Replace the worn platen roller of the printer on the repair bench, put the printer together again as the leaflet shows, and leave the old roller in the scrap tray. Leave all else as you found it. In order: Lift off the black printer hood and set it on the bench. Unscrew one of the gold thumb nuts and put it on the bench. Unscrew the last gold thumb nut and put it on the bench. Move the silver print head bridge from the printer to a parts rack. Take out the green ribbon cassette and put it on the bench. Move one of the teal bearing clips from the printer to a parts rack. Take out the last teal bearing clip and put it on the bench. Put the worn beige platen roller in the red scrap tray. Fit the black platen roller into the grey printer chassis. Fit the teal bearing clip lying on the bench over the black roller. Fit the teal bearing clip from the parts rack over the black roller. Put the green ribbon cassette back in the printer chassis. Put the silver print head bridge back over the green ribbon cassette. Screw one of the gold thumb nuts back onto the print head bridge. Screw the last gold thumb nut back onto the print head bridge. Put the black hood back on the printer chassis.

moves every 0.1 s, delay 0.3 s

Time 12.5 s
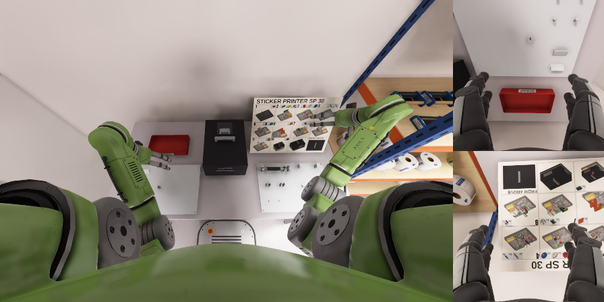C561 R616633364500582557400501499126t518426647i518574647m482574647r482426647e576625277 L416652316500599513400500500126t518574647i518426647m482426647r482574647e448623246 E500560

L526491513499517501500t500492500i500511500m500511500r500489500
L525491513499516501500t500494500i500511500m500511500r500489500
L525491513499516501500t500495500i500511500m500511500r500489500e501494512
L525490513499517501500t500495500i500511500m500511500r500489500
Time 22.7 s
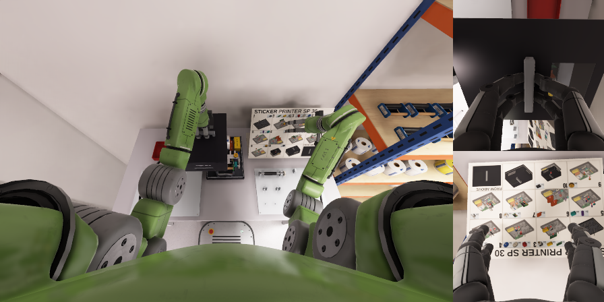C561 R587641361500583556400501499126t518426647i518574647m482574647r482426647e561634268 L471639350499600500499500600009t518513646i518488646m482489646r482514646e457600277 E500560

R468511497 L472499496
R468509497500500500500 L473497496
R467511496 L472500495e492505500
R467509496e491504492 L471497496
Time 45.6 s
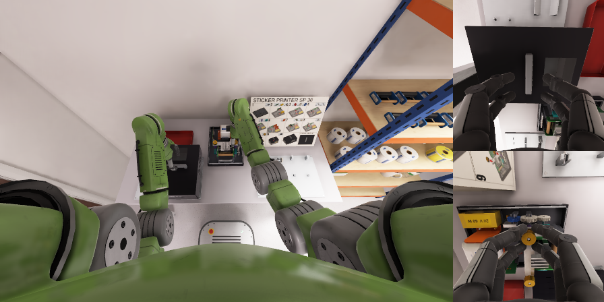C561 R511678364501600501504501400005t518492647i518513647m482513647r482488648e534621290 L436661325499600499499501600046t518531647i518469646m482469647r482531646e449619251 E500560

Rt500504498i500493498m500493498r500508497
Rm500494498r500507497
Rt500501499i500497498m500497498r500504498
Rt500492500i500506500m500506500r500494500
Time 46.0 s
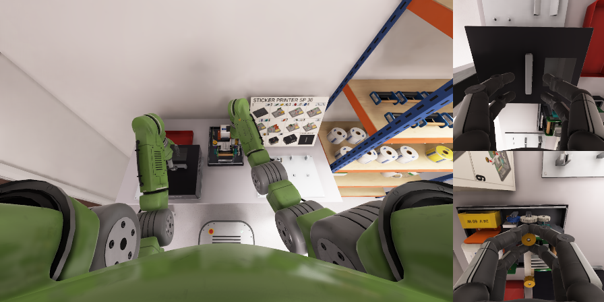C561 R511678364501600501504501400000t518495645i518507645m482506645r482495645e534621290 L436661325499600499499501600046t518531647i518469646m482469647r482531646e449619251 E500560

Rt500482501i500517501m500517501r500483501
Rt500481502i500519502m500520502r500479502
R500499499t500487501r500484501
Ri500507501
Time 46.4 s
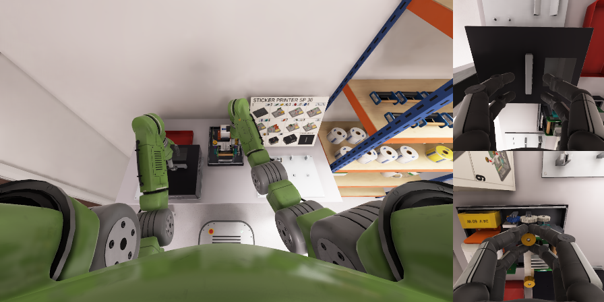C561 R511678364501600501504501400002t518490645i518509644m482508645r482492645e534621290 L436661325499600499499501600046t518531647i518469646m482469647r482531646e449619251 E500560

hold
hold
hold
hold
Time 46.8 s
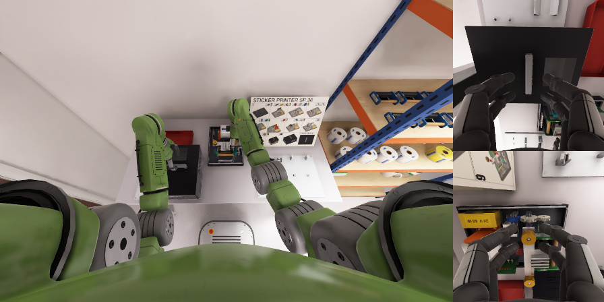C561 R511678364501600501504501400036t518474646i518526647m482526647r482474646e534620290 L436661325499600499499501600046t518531647i518469646m482469647r482531646e449619251 E500560

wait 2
R502499499
R505499499
R508500499
R508500499
R508500498500501500500
R507500498
R506500499
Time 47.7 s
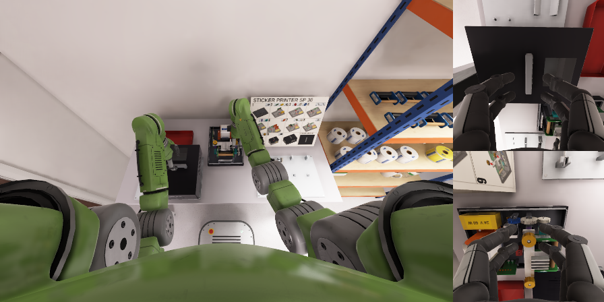C561 R513678364501600501504501400036t518474646i518526647m482526647r482473646e535621290 L436661325499600499499501600046t518531647i518469646m482469647r482531646e449619251 E500560

hold
hold
hold
Rt500505500i500495500m500495500r500505500
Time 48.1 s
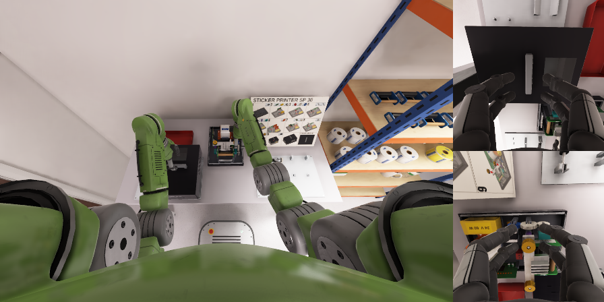C561 R515678364501600501503501400036t518474646i518526647m482526647r482473646e536621289 L436661325499600499499501600046t518531647i518469646m482469647r482531646e449619251 E500560

hold
Rt500505500i500495500m500495500r500505500
Rt500505500i500495500m500495500r500505500
Rt500505500i500495500m500495500r500505500
Rt500505500i500495500m500495500r500505500
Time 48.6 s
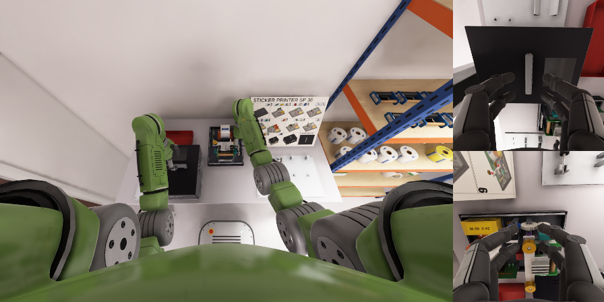C561 R515678364501600501503501400029t518477646i518523647m482523647r482477646e536621290 L436661325499600499499501600046t518531647i518469646m482469647r482531646e449619251 E500560

Rt500505500i500495500m500500499r500505500
Rt500505500i500495500m500500499r500499500
Rt500505500i500495500r500499500
R501500498t500505500i500495500
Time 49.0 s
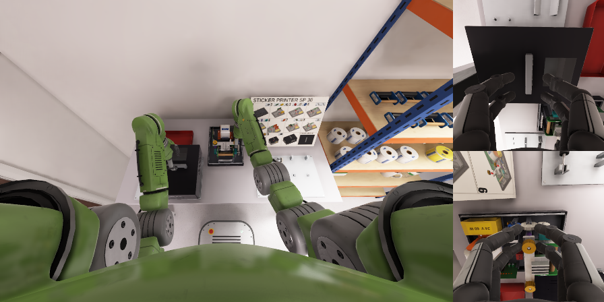C561 R515678364501600501503501400018t518483646i518517647m482519647r482481647e536621290 L436661325499600499499501600046t518531647i518469646m482469647r482531646e449619251 E500560

Rt500505500i500495500m500500501
Rt500505500i500494500m500500501
Rt500505500i500494500m500501500
Rt500502499i500496498m500494498r500507498
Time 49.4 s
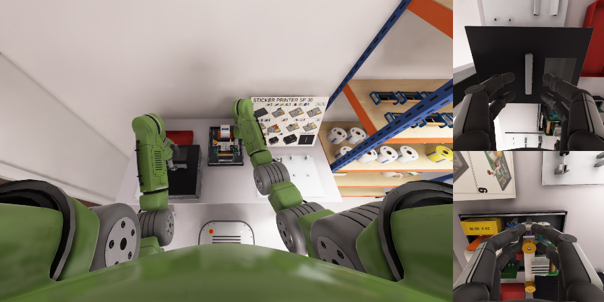C561 R516679364501600501503501400006t518490646i518511647m482520646r482480647e536621289 L436661325499600499499501600046t518531647i518469646m482469647r482531646e449619251 E500560

Rt500508495i500487492m500484494r500517494
Rt500515491i500476485m500474489r500527488
Rt500519488i500472481m500469484r500532483
Ri500472482
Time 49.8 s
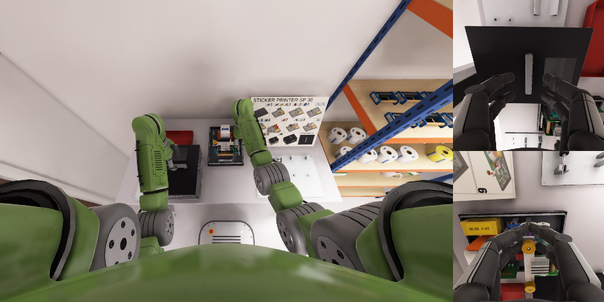C561 R516679364501600501503501400000t518494647i518507647m482519646r482481647e536621289 L436661325499600499499501600046t518531647i518469646m482469647r482531646e449619251 E500560

hold
Rr500531484
hold
hold
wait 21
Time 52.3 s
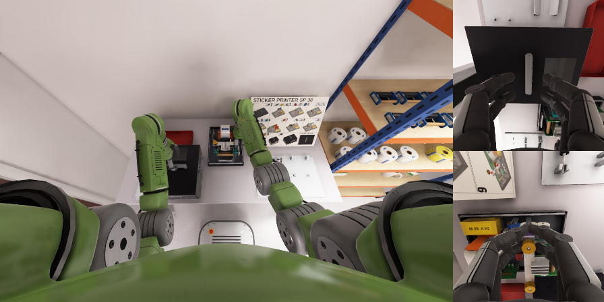C561 R516679364501600501503501400000t518495645i518505645m482517646r482483646e536621289 L436661325499600499499501600046t518531647i518469646m482469647r482531646e449619251 E500560

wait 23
R501498499
R501497499
R501496499
hold
R502495499
R502494499
hold
R501494499
R502493499
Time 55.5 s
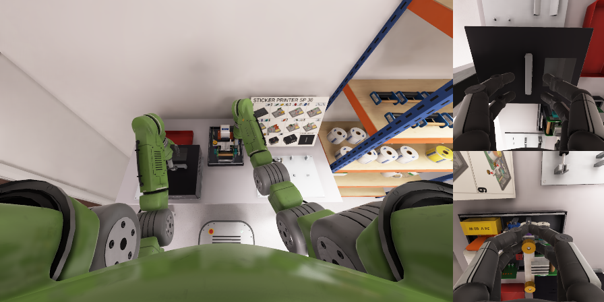C561 R516678363502600500503500400000t518495645i518505645m482517646r482483646e536621289 L436661325499600499499501600046t518531647i518469646m482469647r482531646e449619251 E500560

R502493499
R502493500
Rm500471485
R503494500501500501500
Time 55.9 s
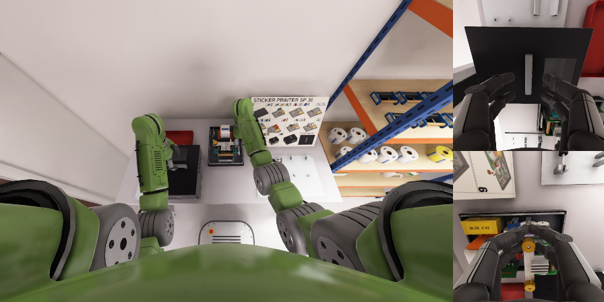C561 R516678363502600500503500400000t518495645i518505645m482517646r482483646e537621289 L436661324499600499499501600046t518531647i518469646m482469647r482531646e449619251 E500560

hold
hold
hold
hold
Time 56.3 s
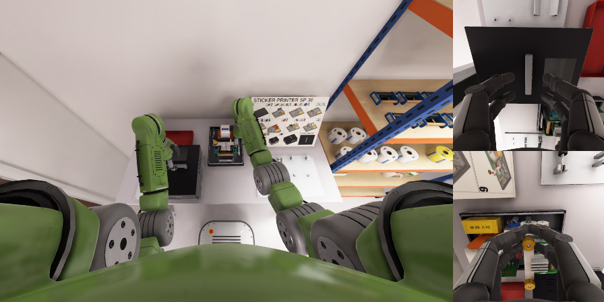C561 R515677363502600500503500400000t518495645i518505645m482516646r482483646e537621289 L436661324499600499499501600046t518531647i518469646m482469647r482531646e449619251 E500560

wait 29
R503497500
R503499500
R503500500
R503501500
R503502500
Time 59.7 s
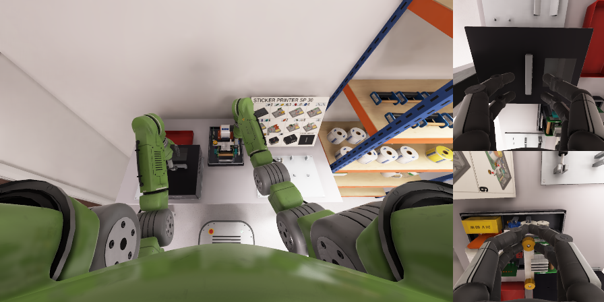C561 R515677363501600500503500400000t518495645i518505645m482517646r482483646e537621289 L436661325499600499499501600046t518531647i518469646m482469647r482531646e449619251 E500560

hold
hold
hold
hold
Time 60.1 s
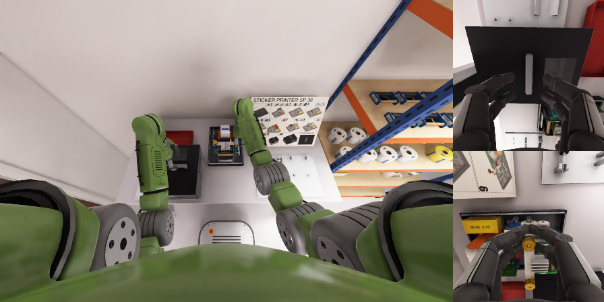C561 R515678364501600501503501400000t518495645i518505645m482517646r482484646e537621290 L436661325499600499499501600046t518531647i518469646m482469647r482531646e449619251 E500560

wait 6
R503501500500494500500
R503501501500488500500
R503501501500486500500
R503501501500486499500
R503501502500485499500
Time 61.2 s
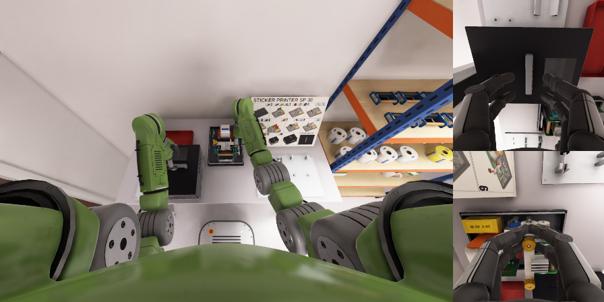C561 R515678364500600501506501400000t518495645i518505645m482517646r482484646e537621290 L436661325499600499499501600046t518531647i518469646m482469647r482531646e449619252 E500560

R503501502500484500500
R503500502501484500500
R504500503501485500500
R505500503501485500500
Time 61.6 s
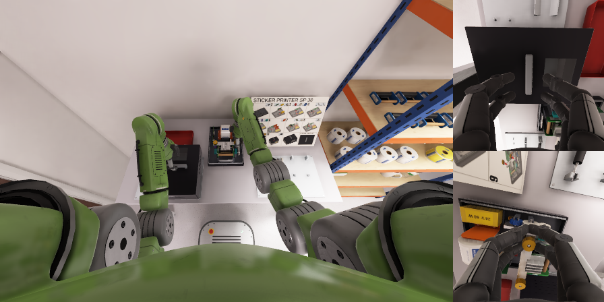C561 R515678365501600500525500403000t518495645i518505645m482517646r482484646e537620291 L436661325499600499499501600046t518531647i518469646m482469647r482531646e450619252 E500560

R505500504501485500500r500528485
R505500504501485499500
R506500504501486499500
R506500504501490499500
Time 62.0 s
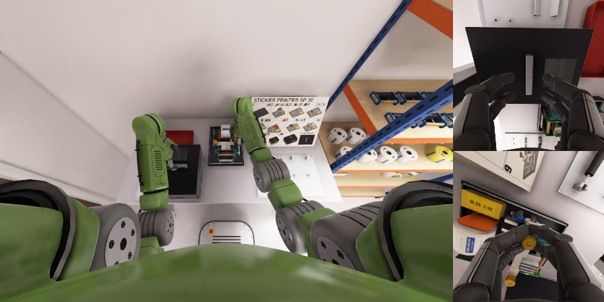C560 R515678365500600501545501411000t518495645i518505645m482516645r482486645e537619292 L436661325499600499499501600046t518531647i518469646m482469647r482531646e450619252 E500560

hold
Rt500517490i500474484m500477488r500520489
hold
hold
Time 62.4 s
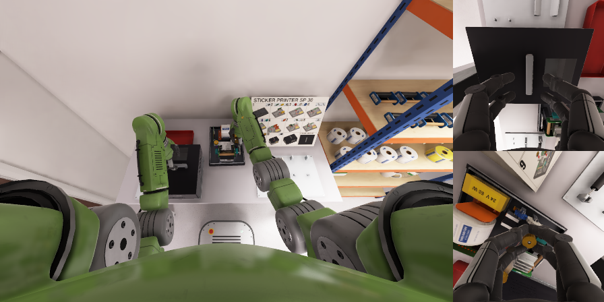C560 R514678366500600501560501420000t518496644i518504644m482511644r482492643e536618293 L436661325499600499499501600046t518531647i518469646m482469647r482531646e450619252 E500560

R502500500500500500500
hold
R502500500
hold
R501499499500500500500
hold
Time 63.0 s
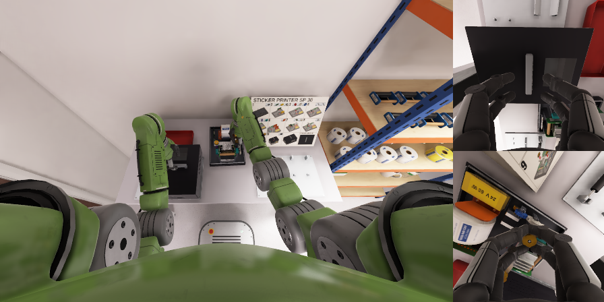C560 R514678366500600500561500421000t518496644i518504644m482510644r482493643e536618292 L436661325499600499499501600046t518531647i518469646m482469647r482531646e449619252 E500560

hold
hold
hold
hold
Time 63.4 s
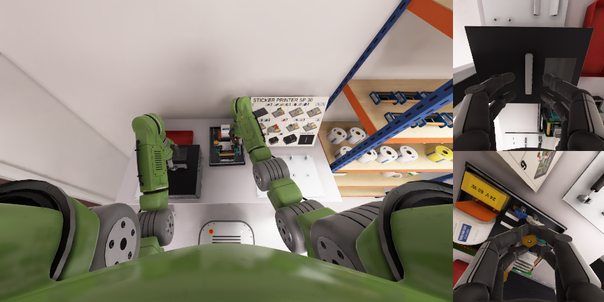C561 R514678365499600500561500421000t518496644i518504644m482510644r482493643e536618292 L436661325499600499499501600046t518531647i518469646m482469647r482531646e449619251 E500560

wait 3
Rt500515491i500477485m500480489r500518490
Rt500502497i500493494m500493496r500505497
Rt500485501i500513501m500509501r500488502
Rt500478503i500523503m500516503r500481504
Rt500481502m500518503r500479504
Rt500490501m500511502r500489502
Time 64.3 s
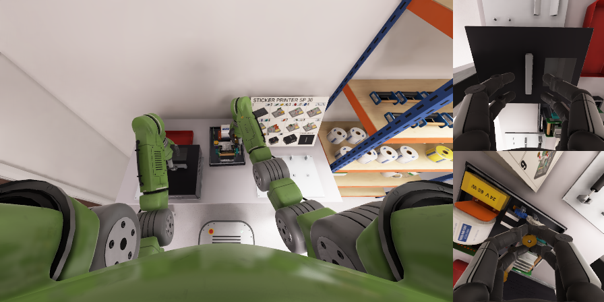C561 R513678365500600500561500421000t518494644i518504643m482510644r482492643e535618292 L436661325499600499499501600046t518531647i518469646m482469647r482531646e449619251 E500560

Ri500505500m500504500
hold
hold
hold
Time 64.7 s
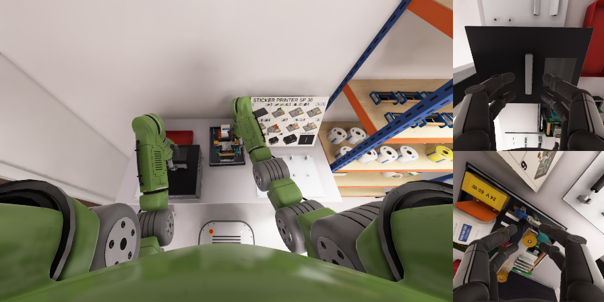C561 R513678365499600500561500421036t518474646i518526647m482527647r482473647e535618292 L436661325499600499499501600046t518531647i518469646m482469647r482531646e449619251 E500560

R504499500502506499500
R508499502502513499500
R509499502501517500500
R507500500501517500500
R505500498501516500500
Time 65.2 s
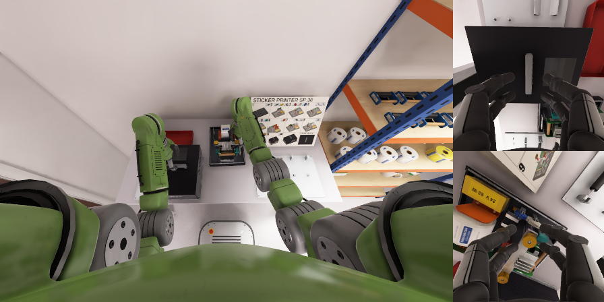C561 R514678365500600501557501418037t518473647i518527647m482527646r482473647e536618291 L436661325499600499499501600046t518531647i518469646m482469647r482531646e449619251 E500560

R504499498500516500500
R504499498500517500500
R504499498501517500500
R504500497501516500500
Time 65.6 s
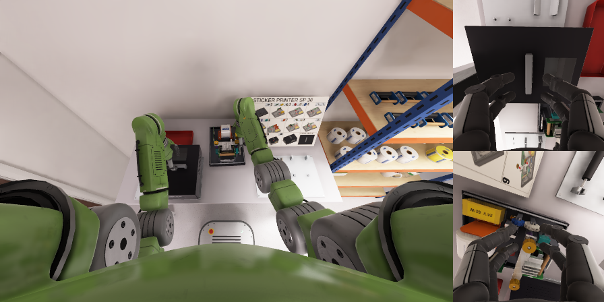C561 R517678366501600502535502407037t518473647i518527647m482527646r482473647e537620291 L436661325499600499499501600046t518531647i518469646m482469647r482531646e449619251 E500560

R504500497500515500500
R503502498500510500500
R501503499
R500502499
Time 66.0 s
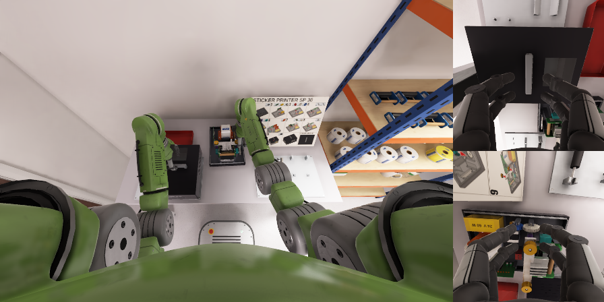C561 R518678366501600503512503401037t518473647i518527647m482527646r482473647e537621290 L436661325499600499499501600046t518531647i518469646m482469647r482531646e449619251 E500560

R500500499
hold
hold
R499499498499500500500
R497499498
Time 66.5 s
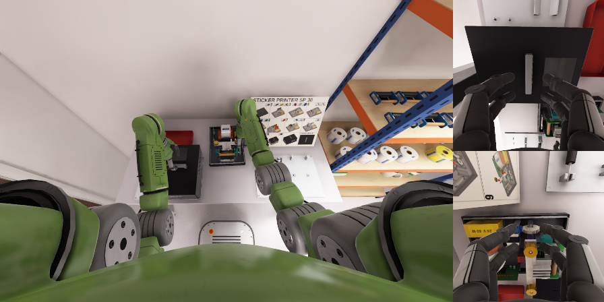C561 R519679365501600502506502400037t518473647i518527647m482527646r482473647e538622290 L436661325499600499499501600046t518531647i518469646m482469647r482531646e449619251 E500560

R497499497499500500500
R497500496
hold
hold
hold
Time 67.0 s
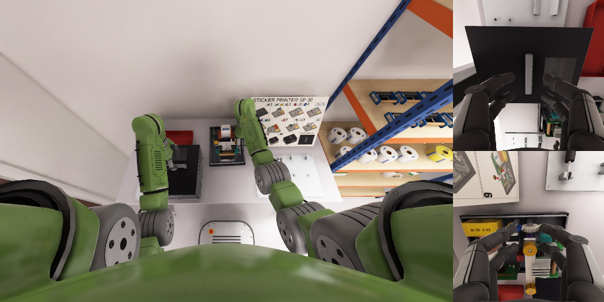C561 R518679365501600501506501400037t518473647i518527647m482527646r482473647e537621290 L436661325499600499499501600046t518531647i518469646m482469647r482531646e449619251 E500560

Rm500495501r500506501
hold
Rm500494501r500507501
Rm500493500r500508499
Rm500492500r500508499
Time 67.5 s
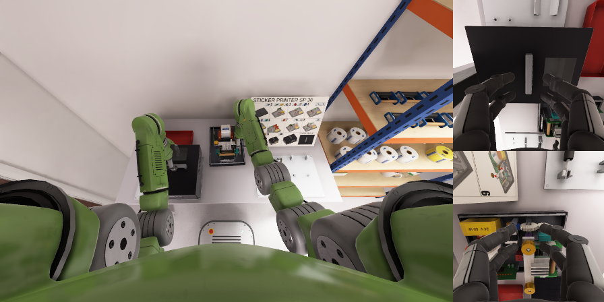C561 R517679365501600501506501400037t518473647i518527647m482526646r482474647e537621290 L436661325499600499499501600046t518531647i518469646m482469647r482531646e449619251 E500560

Rm500492499r500509498
Rm500491499r500509498
Rm500490498r500510498
Rm500489497r500511497
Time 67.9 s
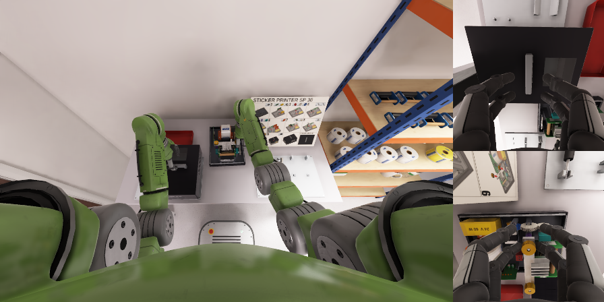C561 R517679365501600501506501400037t518473647i518527647m482519648r482481648e537621290 L436661325499600499499501600046t518531647i518469646m482469647r482531646e449619251 E500560

Rm500488496r500512496
Rm500488496
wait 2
R501499499500497500500
R501500500500494500500
R500500500500493500500
R500499500500493500500
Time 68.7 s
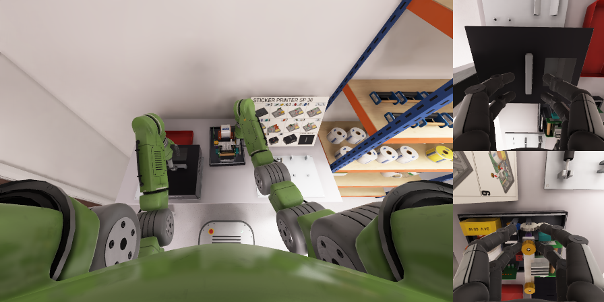C561 R517679365501600501507501400037t518473647i518527647m482518648r482482648e537621290 L436661325499600499499501600046t518531647i518469646m482469647r482531646e449619251 E500560

R501499500500492500500
R501499500500493500500
R501499500500496500500
hold
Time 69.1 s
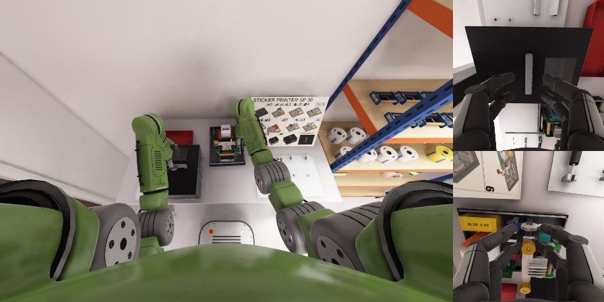C561 R517679365501600501516501401037t518473647i518527647m482518648r482482648e537621290 L436661325499600499499501600046t518531647i518469646m482469647r482531646e449619251 E500560

hold
hold
R501499499500497500500
R500499500500494500500
R500499500500492500500
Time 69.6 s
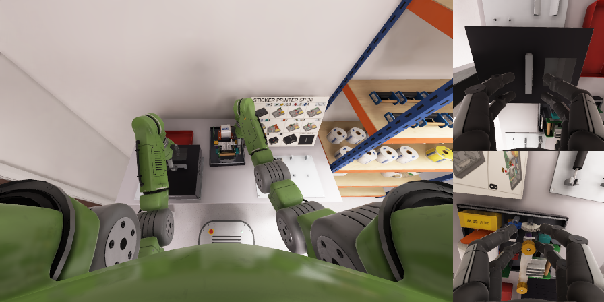C561 R517679365501600501521500402037t518473647i518527647m482518648r482482648e537620291 L436661325499600499499501600046t518531647i518469646m482469647r482531646e449619251 E500560

R500499500500492500500
R500499500500493500500
R500500500500493501500
hold
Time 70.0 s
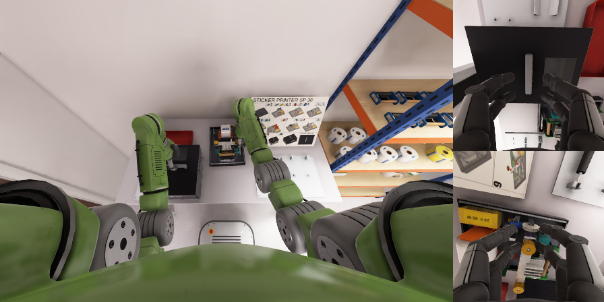C561 R517679365501600501530500404037t518473647i518527647m482518648r482482648e537620291 L436661325499600499499501600046t518531647i518469646m482469647r482531646e449619251 E500560

R500499499501498500500
hold
hold
Rm500493498r500507498
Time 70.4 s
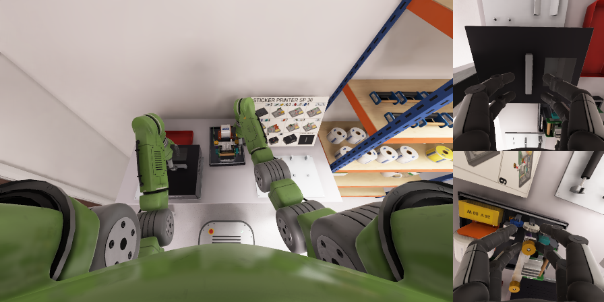C561 R517679366500600501537500407037t518473647i518527647m482518648r482482648e537620291 L436661325499600499499501600046t518531647i518469646m482469647r482531646e449619251 E500560

Rm500490496r500512497
Rm500486494r500516495
Rm500482492r500520493
Rm500479490r500523490
Rm500476489r500525489
Rm500479493r500522492
Rm500475489r500525489
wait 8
R500498499
R500497499
R501495499
R501494499
hold
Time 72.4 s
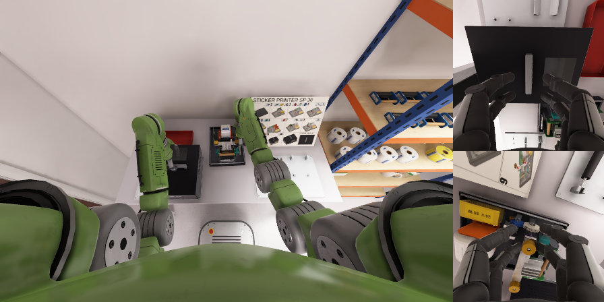C561 R517679366501600501537501407037t518473647i518527647m482517648r482483648e537620291 L436661325499600499499501600046t518531647i518469646m482469647r482531646e449619251 E500560

hold
L501499498
hold
Rt500503500i500497500m500497499r500504498
R500497499t500505500i500495500
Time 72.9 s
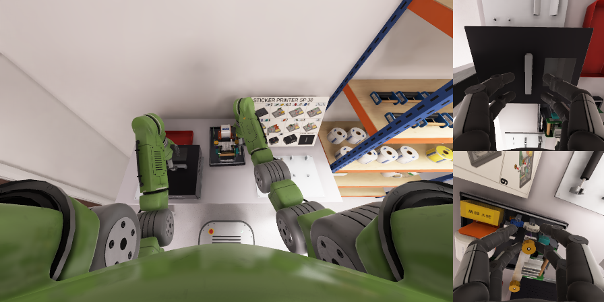C561 R517678365501600501537501407037t518473647i518527647m482517648r482483648e537620290 L436661325499600499499501600046t518531647i518469646m482469647r482531646e449619251 E500560

R500498499t500505500
R500501498t500505500i500495500r500504498
R501502499t500505500i500495500r500503499
R501502499t500505500i500495500
Rt500505500i500495500r500503499
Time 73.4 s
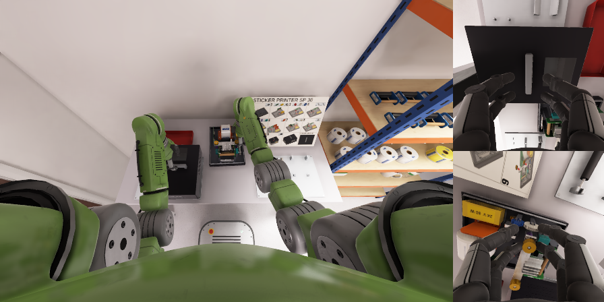C561 R517678366501600502537501407029t518478647i518523647m482519648r482482648e537620291 L436661325499600499499501600046t518531647i518469646m482469647r482531646e449619251 E500560

Rt500505500i500495500
Rt500505500i500495500m500496499
R501502499t500505500i500495500
Rt500505500i500495500r500502499
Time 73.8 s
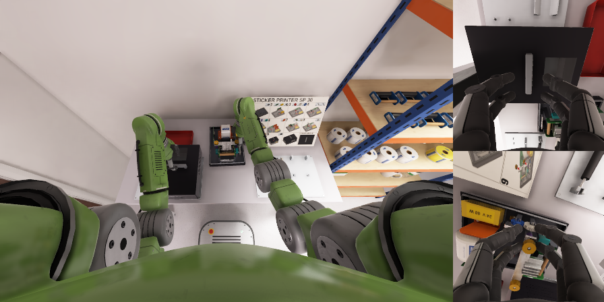C561 R517678366501600501537501407017t518484647i518517647m482519648r482482648e537620291 L436661325499600499499501600046t518531647i518469646m482469647r482531646e449619251 E500560

Rt500505500i500495500
Rt500505500i500495500
Rt500504500i500495500
Rt500503498i500494497m500490496r500508497
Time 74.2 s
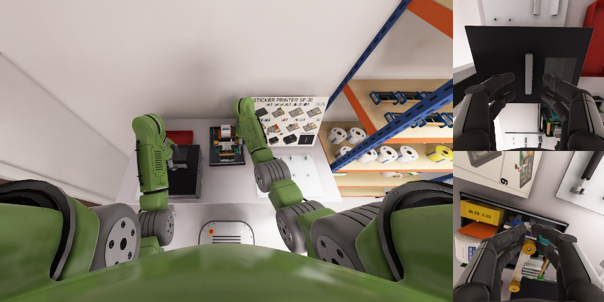C561 R517679366501600501537501407005t518490647i518511647m482519648r482482647e537620291 L436661325499600499499501600046t518531647i518469646m482469647r482531646e449619251 E500560

Rt500516491i500476486m500470486r500527488
R500499499t500529479i500459468m500453469r500545471
R500499499t500536470i500452453m500445453r500554455
Ri500453454m500446454r500553456
hold
